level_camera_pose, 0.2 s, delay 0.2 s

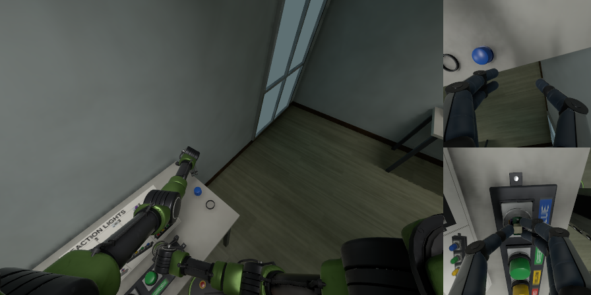R -258 961 125, 1 100 -2, 78 -2 -62, 9, tips 0 -13 145, 12 13 146, -12 13 146. L -192 890 591, 0 100 0, -46 0 89, 62, tips 0 40 145, 12 -39 147, -12 -39 147. Base. Camera 1024, 0 75 66, 100 0 0
R435740281501600498578498438009t500500500i500500500m500500500 L452723398500600500454500589062t500500500i500500500m500500500 B500500500

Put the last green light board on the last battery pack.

R435741281501600498578498438010t500499500i500501500m500501500
